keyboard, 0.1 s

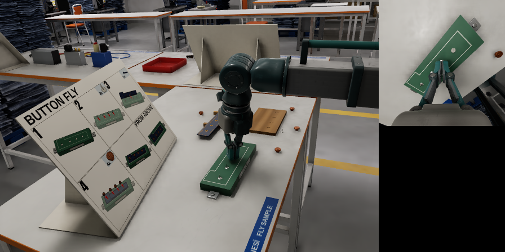R 78 425 693, -5 98 17, 96 0 29, 1. Base. Camera 468, -4 44 90, 100 8 0

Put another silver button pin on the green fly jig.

> f1 s1 x1
